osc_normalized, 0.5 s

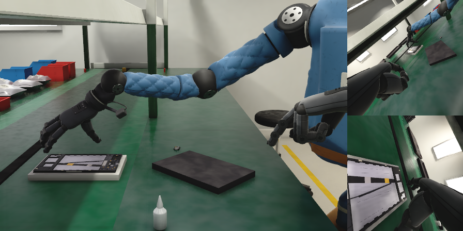R 618 -638 52, -8 -41 -91, 97 -25 3, 96, tips 17 -28 114, 31 121 114, 6 122 116, -19 121 112. L 537 25 168, 8 -17 -98, -40 90 -19, 0, tips 35 -77 95, 30 -110 121, 6 -40 65, -13 -37 59. Camera 1127 300 380, -68 -70 -23, -71 70 -1

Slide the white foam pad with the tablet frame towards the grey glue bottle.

[0.167, -0.164, -0.043, 0.000, 0.000, 0.000, -1.00, 0.000, 0.000, 0.000, 0.000, 0.000, 0.000, 0.000, 0.000, 0.000, 0.000, 0.000, 0.000, 0.000, 0.000, 0.000, 0.000, 0.000, 0.000, 1.00, 0.000, 0.000, 0.000, 0.000, 0.000, 0.000, 0.000, 0.000, 0.000, 0.000, 0.000, 0.000]
